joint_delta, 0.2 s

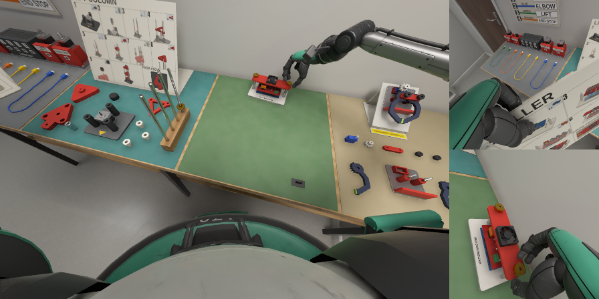R joints 87 65 -90 90 79 -44 11, 593 -316 942, 4 0 -100, 95 31 4, 32, tips 15 23 124, 24 70 125, 6 70 125, -10 40 66, -22 39 59. L joints 123 80 -53 65 66 -115 17, 344 626 1323, 7 -27 -96, -79 -60 11, 0, tips 15 -35 124, 21 -48 125, 5 -47 124, -12 -45 121, -27 -48 109. Torso joints 277. Base. Head -6 56. Camera 108 -7 1314, 48 -6 -87, -10 -99 1

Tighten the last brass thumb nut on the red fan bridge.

R467474551400733466128500t500500500m500499500r500500500l500500500 L501499500499498499500501t501476490i498519490m500505497r501504498l500500500 B500500500
